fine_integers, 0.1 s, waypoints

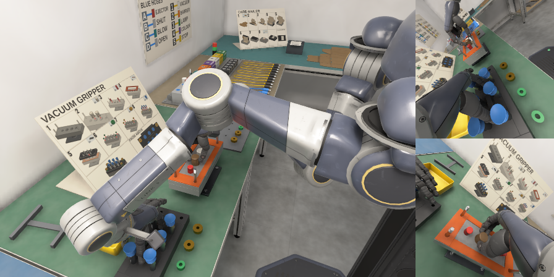R 489 17 907, 1 0 -100, 100 6 1, 19, tips 15 29 124, 24 62 125, 6 63 125, -10 41 57, -21 40 52. L 483 282 846, -3 -4 -100, -11 99 -3, 96, tips 17 1 125, 20 -91 126, 5 -153 102, -18 -145 97, -38 -123 85. Base. Camera 210 572 1411, 32 -75 -57, -92 -40 0
48880,1704,90714,21531,22795,46,1850,1527,2930,12424,2376,6237,12511,613,6324,12509,-976,4140,5739,-2103,4027,5217,48294,28181,84633,1650,-31043,549,9600,1709,85,12540,2003,-9070,12569,475,-15333,10156,-1791,-14457,9748,-3830,-12330,8508,0,0,0

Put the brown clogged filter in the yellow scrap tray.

48880,1704,91114,21534,22791,42,368,1632,4269,12070,2258,5599,12331,594,5621,12235,-984,4143,5729,-2081,4066,5200,48317,28168,84778,1653,-31043,547,9425,1822,-995,12727,1970,-8040,12597,475,-15272,10191,-1798,-14454,9753,-3807,-12284,8528,-8,12,6
